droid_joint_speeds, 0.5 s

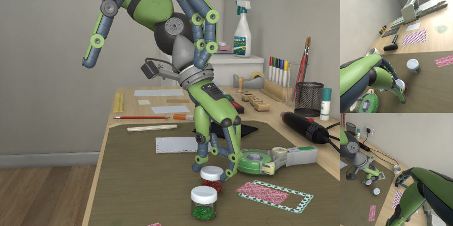R joints -19 9 7 118 123 -38 -119, 550 -122 253, 0 0 -100, 100 0 0, 118, tips 15 -28 141, 23 110 144, 6 110 144. L joints -15 45 0 97 7 15 -46, 665 6 44, -2 2 -100, -64 77 3, 29, tips 16 -9 146, 15 -70 144, 6 -35 81. Torso joints 355. Camera 538 -588 303, 9 96 -25, 100 -9 0

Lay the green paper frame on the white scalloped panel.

[0.00, 0.00, 0.00, 0.00, 0.00, 0.00, 0.00, 0.00, 0.000, 0.000, 0.000, 0.000, 0.000, 0.000, 0.000, 0.000, 0.000, 0.00, 0.00, 0.00, 0.00, 0.00, 0.00, 0.00, 0.93, 0.001, -0.045, 0.003, 0.003, 0.044, -0.011, 0.000, -0.002, -0.008, 0.000]
